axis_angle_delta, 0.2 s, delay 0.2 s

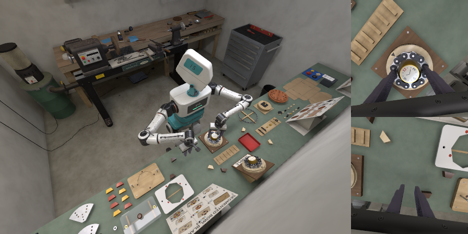R 388 -267 1010, 0 0 -100, 1 -100 0, 30. L 361 54 935, 1 0 -100, -62 -78 0, 85. Base. Camera 757 -598 2095, -52 32 -79, 54 84 -1

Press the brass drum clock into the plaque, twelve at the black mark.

right position: 0.0 0.0 0.0
left position: 0.0 0.0 1.8; rotation: 0.28 0.89 0.36 0.1
base: 0.0 0.0 0.0
